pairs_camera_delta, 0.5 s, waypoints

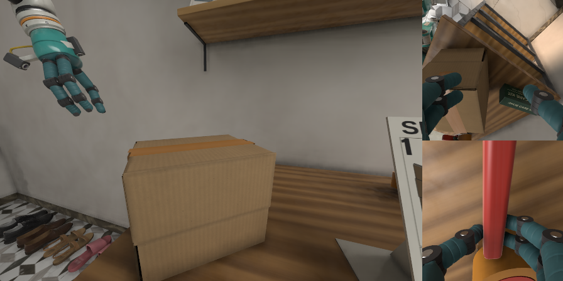R 595 126 351, -7 97 24, -81 -20 55, 15, tips 0 -17 145, 12 16 146, -12 15 146. L -272 -77 329, 34 90 28, -28 -19 94, 71, tips 0 45 146, 12 -44 147, -12 -43 147. Base. Head -12 14. Camera 283, 0 -97 -24

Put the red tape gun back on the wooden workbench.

R: position x=+9 y=+33 z=+8 rotation rx=+4.7 ry=+0.8 rz=-3.3 grip=-14 thumb thumb_x=+0 thumb_y=+26 thumb_z=-13 index index_x=+0 index_y=-25 index_z=-12 middle middle_x=+0 middle_y=-19 middle_z=-9 | L: position x=-1 y=+0 z=+0 rotation rx=+0.0 ry=+0.5 rz=+0.1 grip=+1 thumb thumb_x=+0 thumb_y=+1 thumb_z=+0 index index_x=+0 index_y=+0 index_z=+0 | base forward=+0 left=+0 turn_left=+0.0
